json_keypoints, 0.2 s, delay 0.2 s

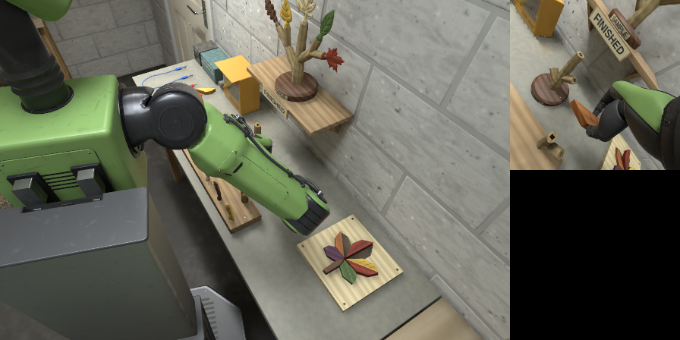R 274 -362 213, -16 -9 -98, 58 -81 -3, 10, tips 15 29 124, 15 65 125, 7 45 63, -11 43 56. Base. Camera -382 -211 986, 63 -13 -77, -21 -98 0
{"arm": {"points": [293.7, -352.1, 331.3, 265.2, -350.1, 213.8, 282.8, -374.8, 213.0], "thumb": [15.0, 29.4, 124.2], "index": [15.5, 64.6, 125.4], "middle": [6.8, 44.7, 63.2], "ring": [-10.7, 43.2, 56.1]}, "base": [0.0, 0.0, 0.000]}

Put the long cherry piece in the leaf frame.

{"arm": {"points": [297.0, -352.0, 331.3, 271.2, -354.2, 213.7, 282.8, -370.4, 213.2], "thumb": [16.2, 40.2, 121.3], "index": [16.5, 53.8, 122.4], "middle": [6.8, 44.7, 63.1], "ring": [-10.8, 43.3, 56.1]}, "base": [-7.6, 0.1, -0.027]}
